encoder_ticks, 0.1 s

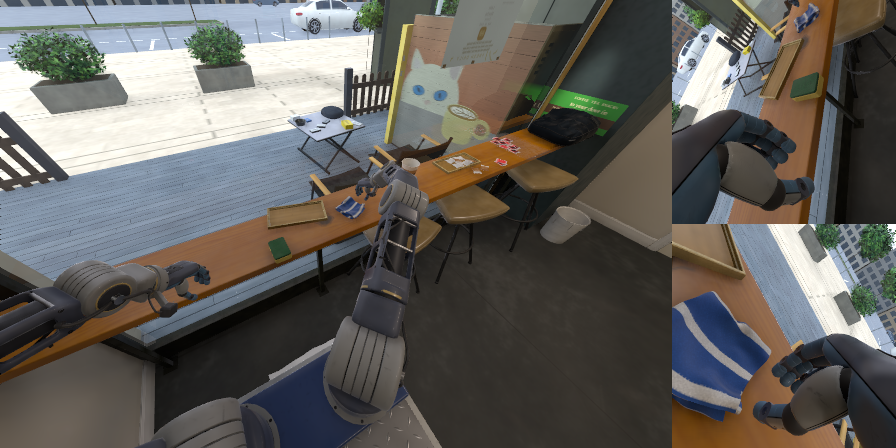R joints 50 72 22 46 22 43 -79, 799 -541 54, 9 -2 -100, 96 28 8, 29, tips 13 19 104, 18 60 106, 4 60 105, -11 60 102. L joints 89 53 101 140 116 -32 -169, 540 132 197, 0 0 -100, -75 67 0, 28, tips 12 -19 104, 18 -60 105, 3 -59 105, -10 -60 102. Torso joints 620. Head -28 46. Camera 133 -39 713, 61 -33 -72, -48 -88 0
2621,2871,2295,2567,2301,2540,1154,29,13,19,104,18,60,106,4,60,105,-11,60,102,3061,2651,3195,3639,3363,1684,125,28,12,-19,104,18,-60,105,3,-59,105,-10,-60,102,620,1724,2568

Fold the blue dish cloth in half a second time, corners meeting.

2619,2862,2289,2584,2305,2520,1170,28,13,19,104,18,59,106,4,60,105,-10,60,102,3061,2651,3194,3639,3363,1684,125,28,12,-19,104,18,-60,105,3,-60,106,-10,-60,102,620,1724,2568
